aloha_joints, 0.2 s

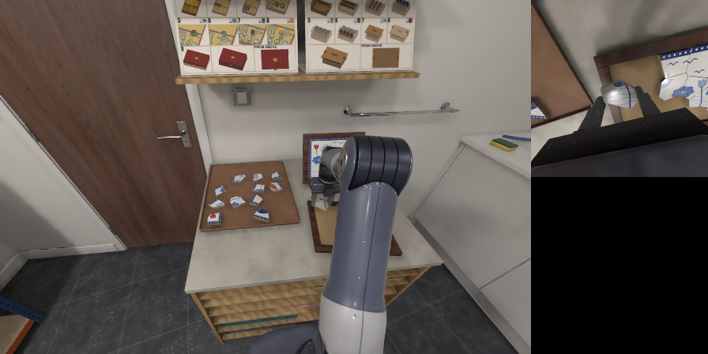R joints 16 43 73 0 64 -12, 558 -137 901, 0 0 -100, -6 -100 0, 56. Torso joints 455. Base. Camera 27 145 1492, 77 -7 -63, -10 -100 0
[0.271, 0.750, 1.267, 0.004, 1.125, -0.210, 0.51, 0.455, 0.000, 0.000, 0.000]

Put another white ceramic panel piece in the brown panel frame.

[0.357, 0.704, 1.357, -0.006, 1.080, -0.300, 0.41, 0.455, 0.000, 0.000, 0.000]
